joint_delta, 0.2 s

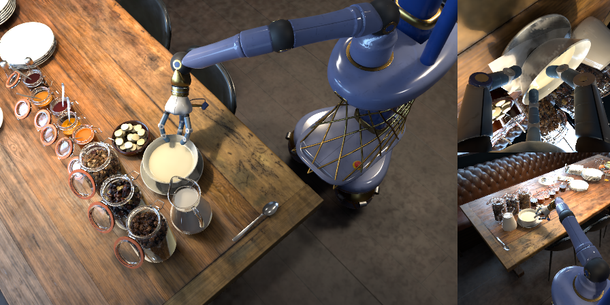R joints 19 78 -33 41 82 67 -99, 751 -217 839, 54 42 -73, 57 45 69, 43, tips 0 -30 146, 26 15 146, -26 15 147. Torso joints 520. Camera 1063 543 2139, -27 -40 -87, -77 64 -6

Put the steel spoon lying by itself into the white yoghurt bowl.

R495459496546490509492499t500500500i500500500m500500500
